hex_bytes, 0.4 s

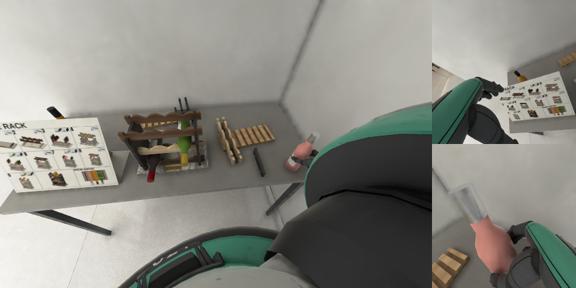R 378 561 387, -36 57 74, 90 -1 44, 51, tips 15 15 124, 23 80 125, 6 81 125, -10 40 60, -21 39 55. L -531 91 184, 0 100 0, 45 0 -89, 96, tips 15 12 123, 21 -106 124, 4 -106 125, -13 -107 122, -28 -104 102. Base. Head -27 50. Camera 657, 1 78 62, 100 -1 0

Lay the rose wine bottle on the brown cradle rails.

8678017C1800800800A0180080080080080080080080080080180C7F57F080E7DD800800800800800800000800800800800800800800800800800800800800800800800800800800800
